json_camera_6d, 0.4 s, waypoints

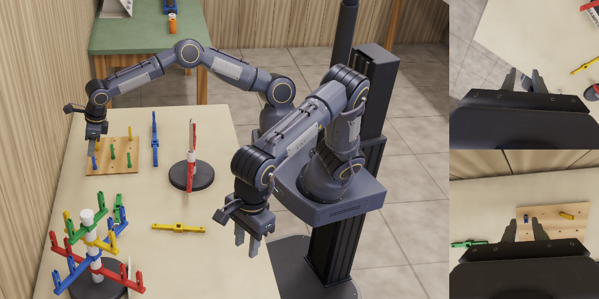R -452 0 1642, -24 80 55, -14 -59 80, 33. L 48 214 1072, -3 81 59, -65 -46 60, 34. Base. Camera 1071, 3 -81 -59
{"right": {"position": [-0.452, 0.000, 1.642], "rotation": [-0.960, -0.115, -0.257, -0.143, -0.588, 0.796], "gripper": 0.033}, "left": {"position": [0.048, 0.214, 1.072], "rotation": [-0.760, 0.361, -0.540, -0.649, -0.463, 0.604], "gripper": 0.034}, "base": [0.000, 0.000, 0.000]}

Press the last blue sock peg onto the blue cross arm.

{"right": {"position": [-0.454, 0.040, 1.677], "rotation": [-0.965, -0.129, -0.228, -0.112, -0.582, 0.805], "gripper": 0.000}, "left": {"position": [0.048, 0.214, 1.072], "rotation": [-0.760, 0.361, -0.540, -0.649, -0.463, 0.604], "gripper": 0.034}, "base": [0.000, 0.000, 0.000]}
